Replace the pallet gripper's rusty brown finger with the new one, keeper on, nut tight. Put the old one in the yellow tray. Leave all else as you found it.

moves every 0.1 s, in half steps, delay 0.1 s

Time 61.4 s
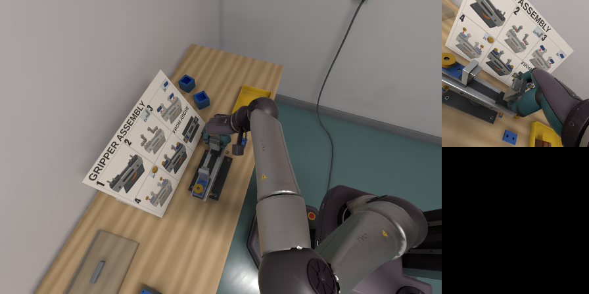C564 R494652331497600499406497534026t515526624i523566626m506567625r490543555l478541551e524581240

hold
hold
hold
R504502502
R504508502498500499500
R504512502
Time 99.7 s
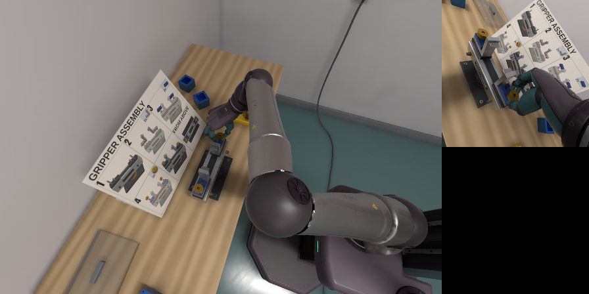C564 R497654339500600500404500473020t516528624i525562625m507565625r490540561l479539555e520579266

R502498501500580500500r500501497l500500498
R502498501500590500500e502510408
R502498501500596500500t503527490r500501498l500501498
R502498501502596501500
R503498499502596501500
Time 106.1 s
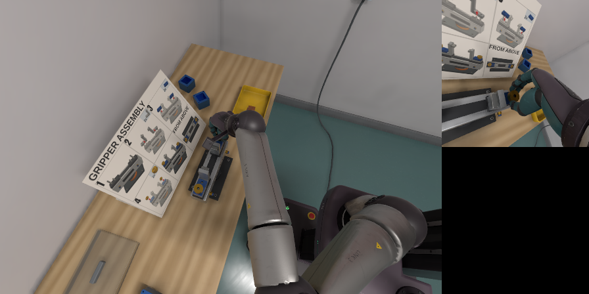C564 R496654339499600500448499586020t509529624i524562625m507565626r490542556l478541551e523591230

Rt508514497i498493498m499490496r500501500
Rt499500500i499500500m500499500r500499500
Rt499498500i500502500m500502500
Rt500496500i500504500m500504500r500499500
Rt502490500i500510500m500510499r500499502l500499502
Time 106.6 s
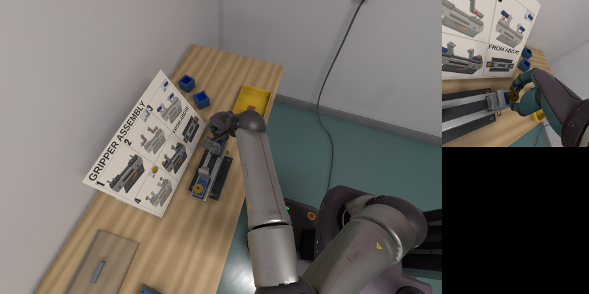C564 R497654339499600500449499586024t509527624i525565626m507567626r490541556l478542551e523591230

Rt504488500i500515499m500512499r500499504l500499503
Rt504492500i499513499m500509499l501497504
Rt504497501i499505500m499503500r500499506l501499505
hold
Rr500500504l500500503
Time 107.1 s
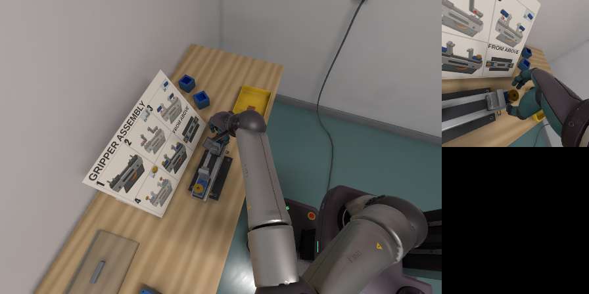C564 R497654339500600500449500586048t514516624i524579625m507578625r490540562l479539556e522591230

Rt501500500r500500502
Rr500500502l500500502
R502490501
R502474501
R502456501
R504442502
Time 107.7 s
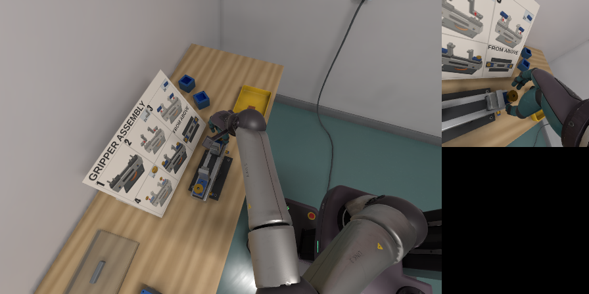C564 R497652339500600500449500586047t515516625i524578625m506578626r490540566l478539559e523591230

R508432497502490501500
R515424491507472503500
R523424486510454507500e539428499
R530430480513440510500e548416505
R533436479515432511500
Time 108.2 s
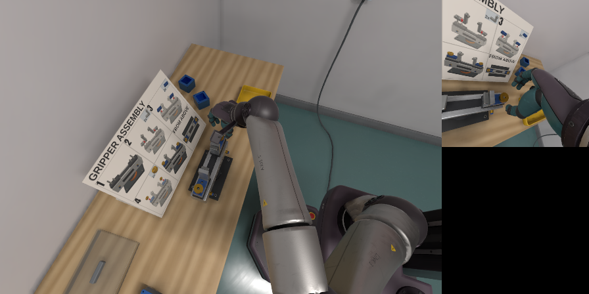C564 R499639337498600504436496577047t515516625i524578625m506578626r490540566l478539559e527582229

R533440479517430512500
R532444481517432512500
R529450484515440511500
R523462488512454507500
hold
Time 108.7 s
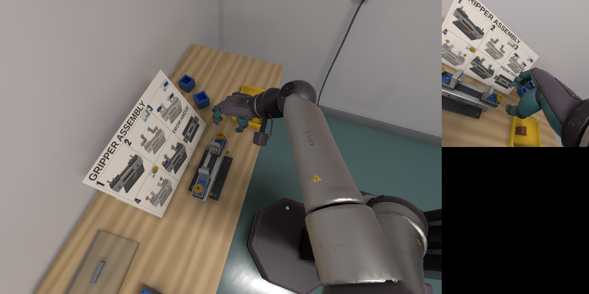C564 R504627334487599511410484540047t515516625i524578625m506578626r490540566l478539559e538565233

R508490497
hold
hold
hold
hold
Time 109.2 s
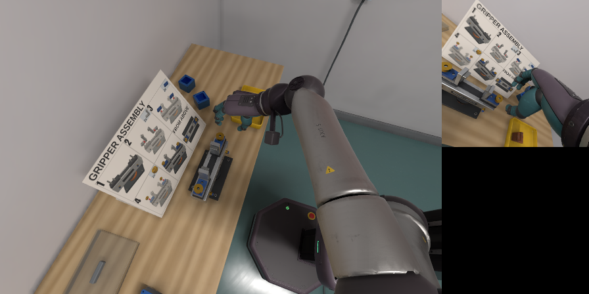C564 R505626333485598512407482532047t515516625i524578625m506578626r490540566l478539559e540562235

hold
hold
hold
hold
hold
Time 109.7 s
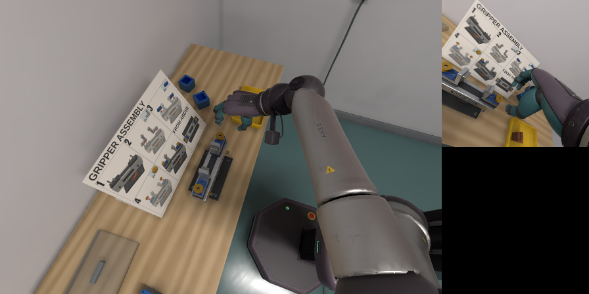C564 R505625333485598512407482533047t515516625i524578625m506578626r490540566l478539559e540562235

done
